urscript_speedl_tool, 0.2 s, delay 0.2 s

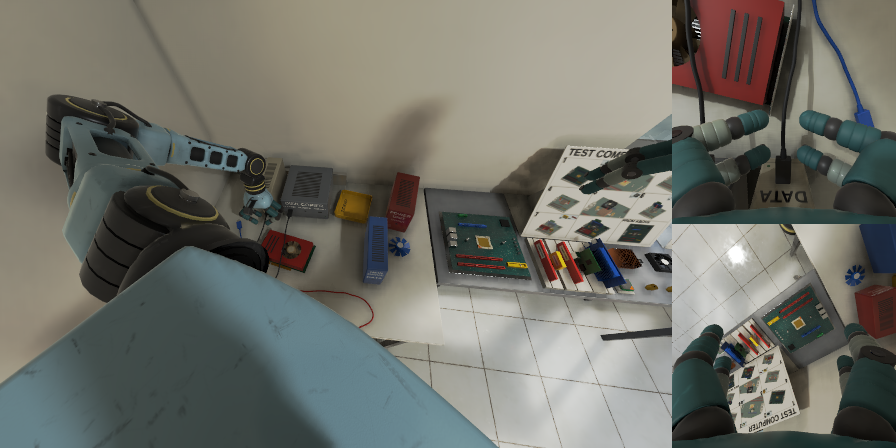R 455 263 202, 0 100 0, -77 0 64, 112, tips 19 -66 131, 19 66 131, -19 66 131, -19 -66 131. L -244 646 407, -2 96 -27, -100 0 9, 23, tips 19 20 109, 19 -20 109, -19 -20 109, -19 20 109. Base. Head 40 58. Camera 688, 0 85 53, 100 0 0

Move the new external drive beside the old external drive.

speedl(in_tool([0.002, -0.001, -0.001, 0.00, 0.00, 0.00]), a=5) # right
rq_move(0) # right
set_thumb([0.000, 0.000, 0.000]) # right
set_index([0.000, 0.000, 0.000]) # right
set_middle([0.000, 0.000, 0.000]) # right
set_ring([0.000, 0.000, 0.000]) # right
speedl(in_tool([0.066, -0.153, -0.066, -0.01, -0.11, 0.00]), a=5) # left
rq_move(190) # left
set_thumb([0.000, 0.000, 0.000]) # left
set_index([0.000, 0.000, 0.000]) # left
set_middle([0.000, 0.000, 0.000]) # left
set_ring([0.000, 0.000, 0.000]) # left
set_base([0.000, 0.000, 0.00])
set_head([0.00, 0.00])
